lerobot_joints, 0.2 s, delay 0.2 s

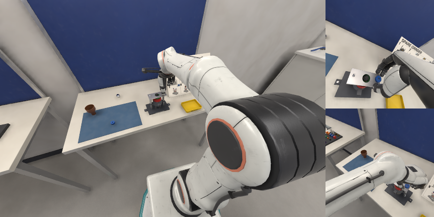R joints 1 -6 110 -24 47 8, 604 -16 148, 0 0 -100, 97 -24 0, 36, tips 21 38 176, 33 95 178, 9 95 178, -14 57 94, -30 55 84. Torso joints 364. Camera 19 136 592, 68 -17 -72, -25 -97 0
{"j1.pos": 0.8, "j2.pos": -6.2, "j3.pos": 110.2, "j4.pos": -24.1, "j5.pos": 46.9, "j6.pos": 7.6, "grip.pos": 26, "thumb_x.pos": 20.9, "thumb_y.pos": 37.7, "thumb_z.pos": 176.4, "index_x.pos": 33.4, "index_y.pos": 94.9, "index_z.pos": 177.9, "middle_x.pos": 8.8, "middle_y.pos": 94.7, "middle_z.pos": 177.7, "ring_x.pos": -13.9, "ring_y.pos": 57.1, "ring_z.pos": 93.9, "little_x.pos": -30.4, "little_y.pos": 55.4, "little_z.pos": 84.4, "t1.pos": 363.7}

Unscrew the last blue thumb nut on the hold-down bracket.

{"j1.pos": -5.6, "j2.pos": -3.7, "j3.pos": 107.7, "j4.pos": -46.1, "j5.pos": 58.8, "j6.pos": 38.5, "grip.pos": 26, "thumb_x.pos": 20.9, "thumb_y.pos": 37.1, "thumb_z.pos": 176.3, "index_x.pos": 33.4, "index_y.pos": 95.0, "index_z.pos": 177.5, "middle_x.pos": 8.8, "middle_y.pos": 94.2, "middle_z.pos": 177.7, "ring_x.pos": -14.0, "ring_y.pos": 57.1, "ring_z.pos": 93.7, "little_x.pos": -30.1, "little_y.pos": 55.4, "little_z.pos": 84.4, "t1.pos": 363.7}
